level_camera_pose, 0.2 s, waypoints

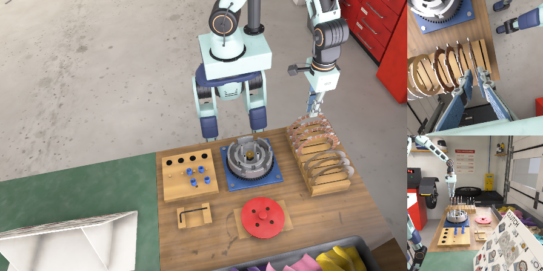R 269 733 665, 0 100 0, -14 0 99, 14. Base. Camera 903, -10 77 62, 99 13 0
R567683416500600500486500599014 B500500500

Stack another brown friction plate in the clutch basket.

R567687416500600500486500599014
